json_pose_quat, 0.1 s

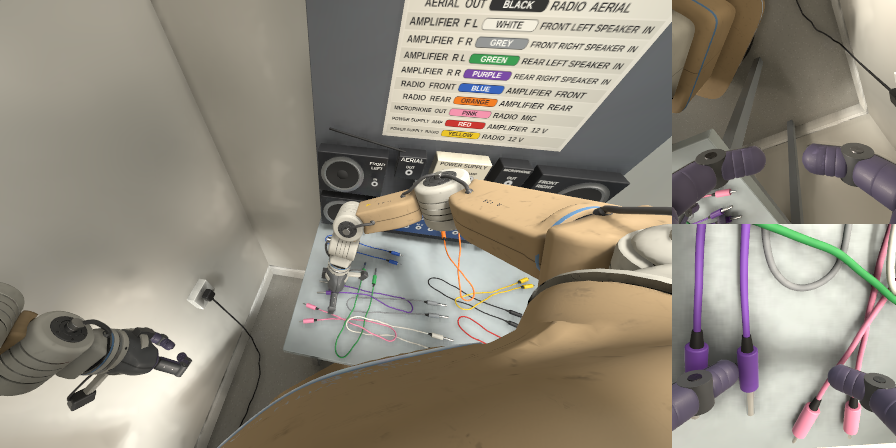R 340 -138 16, -10 22 -97, -88 44 19, 56, tips 0 -37 139, 0 36 139. L 317 218 174, 11 -17 -98, 84 54 0, 21, tips 0 19 130, 0 -19 131. Base. Head -26 50. Camera 86 -33 713, 57 -28 -77, -43 -90 0
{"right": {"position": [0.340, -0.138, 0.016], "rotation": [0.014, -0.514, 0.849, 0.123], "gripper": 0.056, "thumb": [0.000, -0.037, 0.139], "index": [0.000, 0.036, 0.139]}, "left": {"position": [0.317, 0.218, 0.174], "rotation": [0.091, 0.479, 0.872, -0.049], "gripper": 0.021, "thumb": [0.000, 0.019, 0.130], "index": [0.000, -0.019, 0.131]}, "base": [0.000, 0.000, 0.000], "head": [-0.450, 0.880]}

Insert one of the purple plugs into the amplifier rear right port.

{"right": {"position": [0.337, -0.137, 0.009], "rotation": [0.012, -0.514, 0.849, 0.125], "gripper": 0.021, "thumb": [0.000, -0.022, 0.136], "index": [0.000, 0.014, 0.133]}, "head": [-0.449, 0.879]}
